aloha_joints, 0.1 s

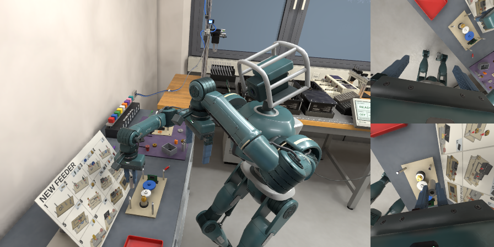R joints 86 13 -74 57 -101 100 -14, 585 -93 142, -1 0 -100, 84 -54 -1, 19. L joints 117 27 -76 89 -64 115 -109, 403 105 381, 0 0 -100, 0 -100 0, 110. Torso joints 363. Base. Camera 721 656 824, -39 -79 -48, -91 41 5
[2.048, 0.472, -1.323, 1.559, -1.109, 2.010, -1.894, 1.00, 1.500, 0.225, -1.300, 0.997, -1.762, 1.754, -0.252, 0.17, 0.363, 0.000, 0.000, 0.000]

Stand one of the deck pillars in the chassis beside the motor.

[2.048, 0.472, -1.323, 1.559, -1.109, 2.010, -1.894, 1.00, 1.504, 0.151, -1.313, 0.891, -1.780, 1.719, -0.289, 0.00, 0.363, 0.000, 0.000, 0.000]
